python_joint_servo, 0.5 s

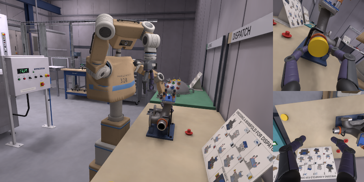R joints 151 29 -136 96 -78 48 51, 375 -318 354, -1 0 -100, 0 100 0, 73, tips 0 -45 146, 0 44 147. L joints 59 48 -122 79 44 49 -168, 377 154 108, 15 -99 -2, -86 -13 50, 52, tips 0 34 145, 0 -35 146. Torso joints 562. Base. Camera 640 -1095 523, -38 90 -22, 92 40 4
right.servo_j([2.634, 0.510, -2.370, 1.684, -1.355, 0.846, 0.892])
right.gripper.move(0.073)
right.move_thumb(0.000, -0.045, 0.146)
right.move_index(0.000, 0.044, 0.147)
left.servo_j([1.030, 0.839, -2.127, 1.373, 0.766, 0.855, -2.932])
left.gripper.move(0.052)
left.move_thumb(0.000, 0.034, 0.145)
left.move_index(0.000, -0.035, 0.146)
torso.move(0.562)
base.move(0.000, 0.000, 0.000)

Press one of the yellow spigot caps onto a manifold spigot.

right.servo_j([2.632, 0.514, -2.376, 1.679, -1.354, 0.844, 0.882])
right.move_thumb(0.000, -0.046, 0.146)
left.servo_j([1.041, 0.813, -2.132, 1.385, 0.750, 0.818, -2.945])
left.gripper.move(0.037)
left.move_thumb(0.000, 0.010, 0.138)
left.move_index(0.000, 0.002, 0.134)
